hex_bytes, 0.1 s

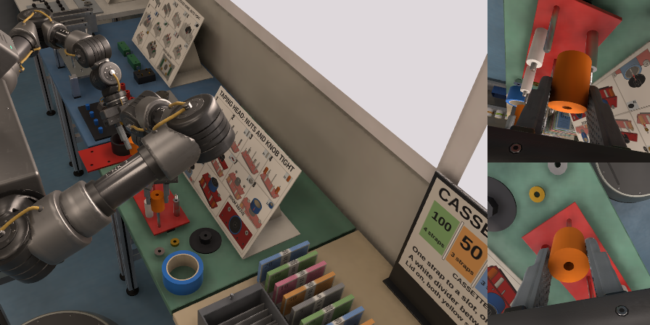R -172 931 891, 0 100 0, -99 0 -16, 35. L -267 931 1113, 41 78 -47, 77 -2 64, 34. Camera 1064, 4 66 75, 100 -6 0

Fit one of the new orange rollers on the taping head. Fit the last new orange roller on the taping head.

800800800800800800C607F57BD807800800800FFE
